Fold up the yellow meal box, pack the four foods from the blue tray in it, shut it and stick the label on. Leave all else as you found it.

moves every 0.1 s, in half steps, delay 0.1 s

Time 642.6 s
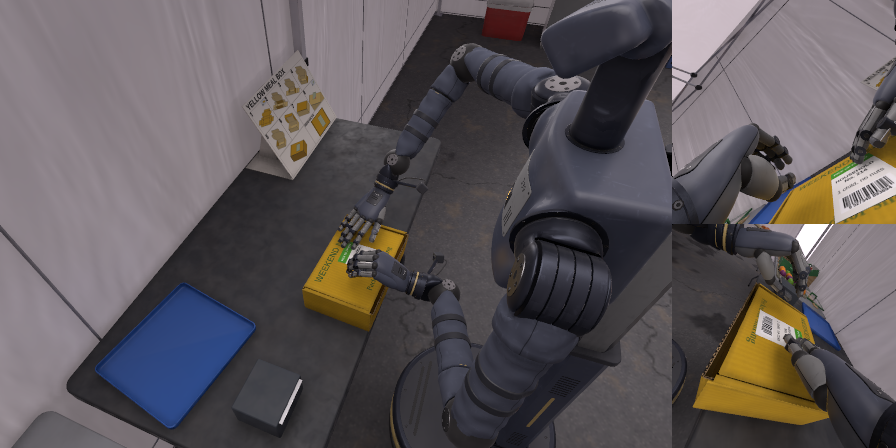C547 R518734455491599489436486424029t556604574i527643597m501653602r483644598l460623585e579634514 L507713412417549528546587484011t514467624i521440625m504441626r488440621l473438609e554698314

R451514508m506489511
R446514514m502489511r499500500
R444514516m497489511
R445514518m494490511
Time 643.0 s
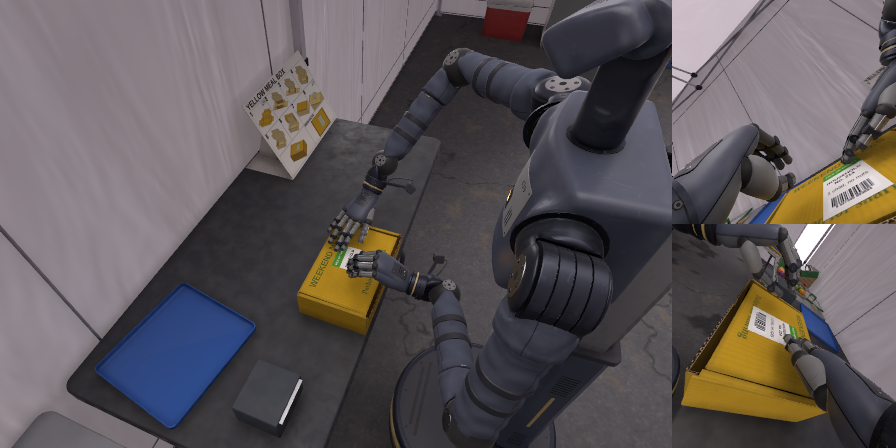C547 R509734457491599489438485423029t556604574i527643597m514653602r484644598l460623585e575636512 L507713412417549528546587484011t514467624i521440625m504441626r488440621l473438609e554698314

R445514518m492490511r499500500
R448514515m491489511
R460514498m490489511
R478514477m490489511r499499501
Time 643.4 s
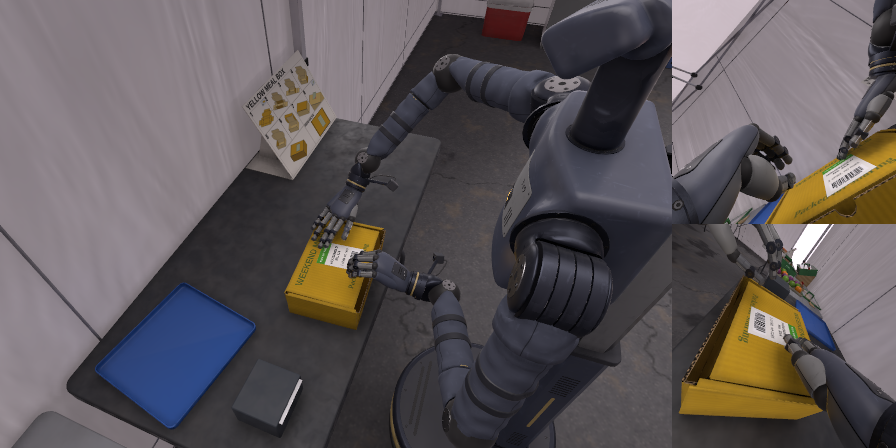C547 R498735460491599488439485423030t556604574i527643597m513654601r483645597l460623585e569638508 L507713412417549528546587484011t514467624i521440625m504441626r488440621l473438609e554698314

R510516473m490489511
R538516478m493489511
R553512483r501500500
R562510483
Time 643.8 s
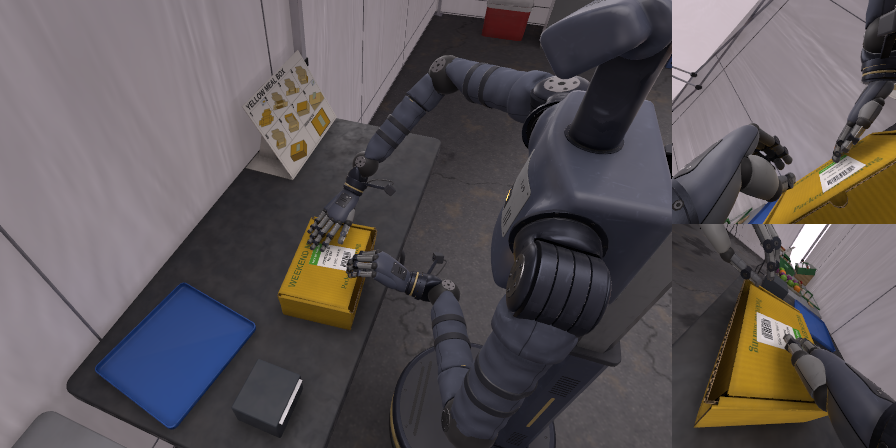C547 R498735455490599489437485424030t556604574i526643597m497654601r481645597l460623585e567637507 L507714412418549528546587484011t514467624i521440625m504441626r488440621l473438609e554698314

R564510482m506488513
R562510483m507487513
R558510484m508487513
R553510483m509487513
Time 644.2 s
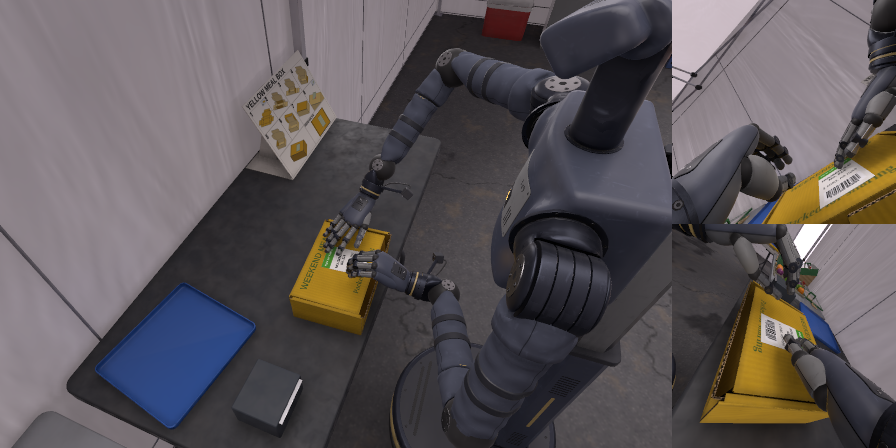C547 R510734452491599490436486424030t556604574i526643597m496654601r482645597l460623585e572634510 L507714412417549528546587484011t514467624i521440625m504441626r488440621l473438609e554698314

R534510473m510487513
R510512467m510488513
R482514478m510488512
R462514495m508488512
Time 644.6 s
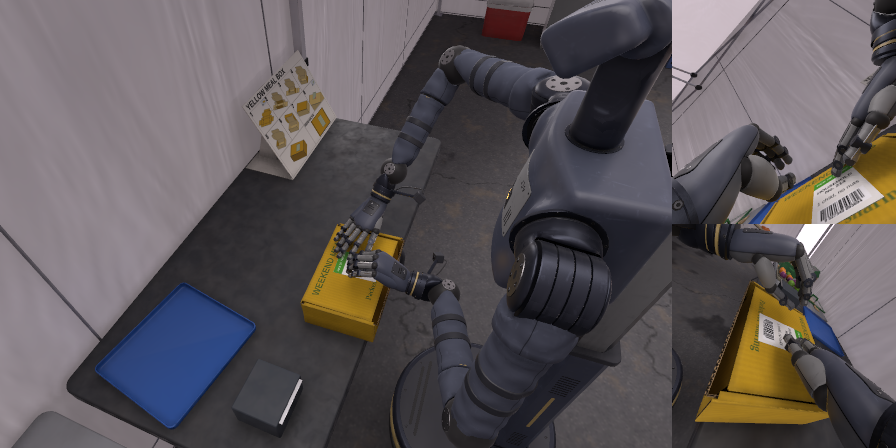C547 R516734447490599489436486424029t556604574i526643597m500653602r482645597l460623585e573634511 L507713412417549528546587484011t514467624i521440625m504441626r488440621l473438609e554698314

R451514508m505488512
R446514514m502488512
R444514516m497488511
R446514516m493488512
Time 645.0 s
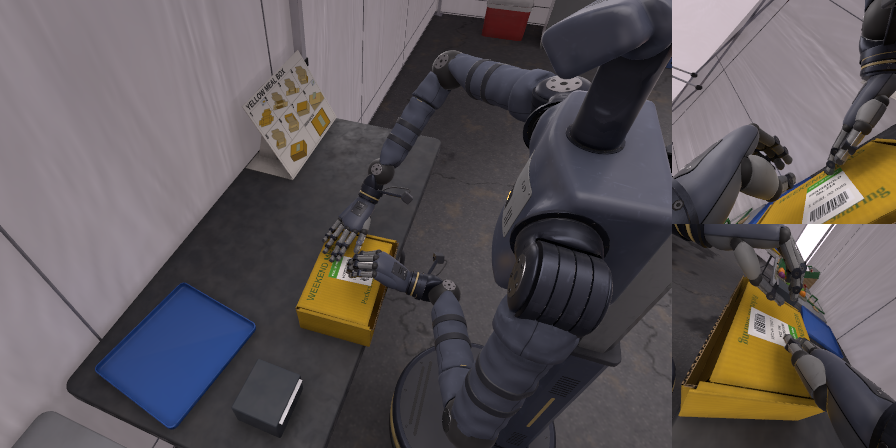C547 R505734448491599489438485423029t556604574i527643597m515653602r483645597l460623585e566636507 L507713412417549528546587484011t514467624i521440625m504441626r488440621l473438609e554698314

R451514516m491489511
R454514516m490489512
R464514513m489488512
R478514510m488488512
